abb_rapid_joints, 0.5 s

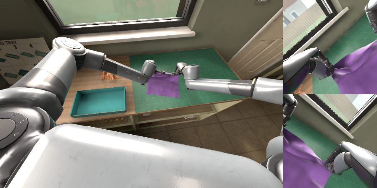R joints 69 60 -102 99 12 -40 102, 656 -168 881, 21 1 -98, 97 7 21, 0, tips 16 37 124, 24 51 125, 6 50 124, -13 47 121. L joints 77 39 -104 95 22 -61 112, 645 32 881, 21 2 -98, -97 -8 -21, 0, tips 17 -40 124, 23 -46 124, 6 -52 125, -13 -47 121. Torso joints 691. Base. Head 10 60. Camera 116 12 1429, 49 9 -87, 17 -98 0
T_ROB_R: MoveAbsJ [69.0,60.5,-101.6,98.8,11.5,-40.3,102.1], vmax, fine, tool0;
T_ROB_R: g_MoveTo 0.0;
T_ROB_R: Set_thumb [16.4,37.4,123.6];
T_ROB_R: Set_index [23.8,51.4,125.0];
T_ROB_R: Set_middle [5.6,50.3,124.0];
T_ROB_R: Set_ring [-12.6,47.2,121.1];
T_ROB_L: MoveAbsJ [76.6,39.0,-104.5,94.6,21.6,-60.6,112.1], vmax, fine, tool0;
T_ROB_L: g_MoveTo 0.0;
T_ROB_L: Set_thumb [16.5,-40.1,124.0];
T_ROB_L: Set_index [23.4,-46.4,123.6];
T_ROB_L: Set_middle [5.6,-51.8,125.4];
T_ROB_L: Set_ring [-12.6,-47.3,121.0];
Set_torso [690.9];
Set_base [0.0,0.0,0.0];
Set_head [10.0,60.0];

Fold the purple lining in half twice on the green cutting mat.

T_ROB_R: MoveAbsJ [64.3,65.9,-100.4,106.5,-2.9,-44.7,110.1], vmax, fine, tool0;
T_ROB_R: g_MoveTo 0.5;
T_ROB_R: Set_thumb [18.2,52.4,118.6];
T_ROB_R: Set_index [22.8,41.1,120.9];
T_ROB_R: Set_middle [5.6,46.7,122.1];
T_ROB_R: Set_ring [-13.0,47.1,121.2];
T_ROB_L: MoveAbsJ [75.9,41.0,-106.7,102.6,12.6,-68.4,118.9], vmax, fine, tool0;
T_ROB_L: g_MoveTo 0.4;
T_ROB_L: Set_thumb [18.4,-55.8,118.4];
T_ROB_L: Set_index [22.4,-39.5,120.6];
T_ROB_L: Set_middle [5.6,-45.6,122.3];
T_ROB_L: Set_ring [-13.0,-47.2,121.1];
Set_torso [688.2];
Set_base [0.1,0.0,0.0];
Set_head [9.9,60.0];
